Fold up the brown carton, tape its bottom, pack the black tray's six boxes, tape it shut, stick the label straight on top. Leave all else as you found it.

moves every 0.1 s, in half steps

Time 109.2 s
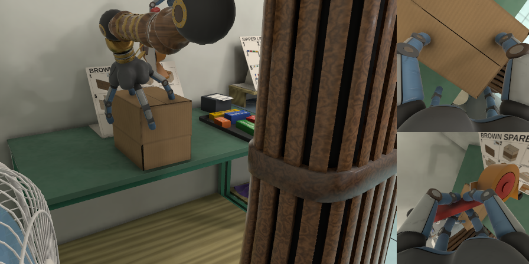C519 R456514589432564464569572497022t500479676i518495676m495521676r480508676e593478556 L453574521515591538589471534189t500605679i604500679m500396679r395500679e501500408

R411462473461518504500t497520487e440486520
R415464474463516504500t497521487i476521482e442486517
R421466477467516502500t497521487m521472480e446488513 Lt500497500
R438472481475514503500t497521487e458494507
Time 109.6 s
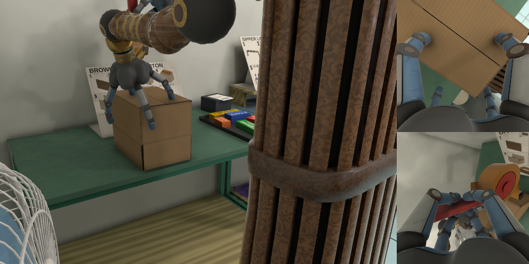C519 R437506583427552455567567468022t500479677i518495676m495521676r480508676e579475560 L453574521515591538589471535190t500605679i605500679m500396679r395500679e502500408

R459482487483510502500t497520487
R479490494492506504500t497521487 Lt500496501i488495503
R495494496497502503500t497521487i476521483
Rt497521487r526476482
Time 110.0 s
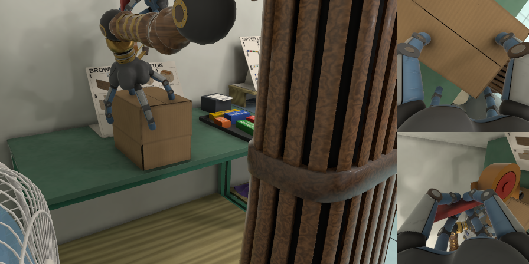C519 R433504582425548454565565461022t500479677i518495676m495521676r480508676e575475561 L453574521514591538589471535190t500605678i605500679m500396679r395500679e502500408

Rt497521487
Rt497521487
Rt497521487
Rt497521487
R498498496t497521487 Lt500496502i488495502
Rt497521487
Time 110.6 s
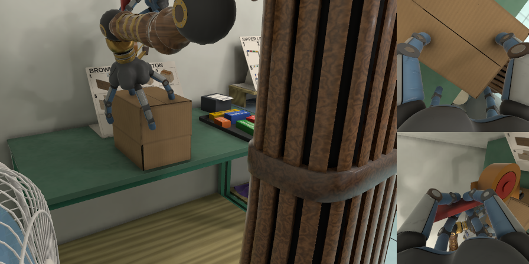C519 R433504582425548454565565462022t500479677i518495676m496521676r480508676e575475560 L453574521514591538589471535190t500605679i605500679m500396679r395500679e502500408

Rt497521487
Rt497521487
Rt496521487
R501500498t496521487 Li488494503
R500514497502502501500t496521486
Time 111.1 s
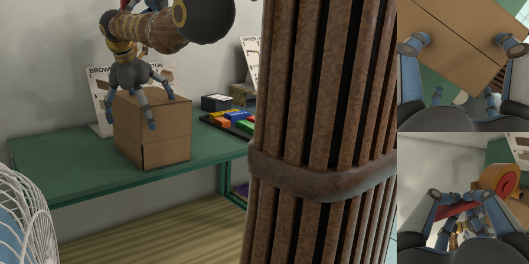C519 R433505582425548454565565462022t500479677i518495676m496521676r481508676e575475560 L453574521515591538589471535189t500605679i605500678m500396679r395500679e501500408

R497534500499504502500t496521486
R496558502494504501500t496521486 Lt500496501
R496576502493506502500t496521486 Li488495504
R497576497495506503500t496521487e485510483
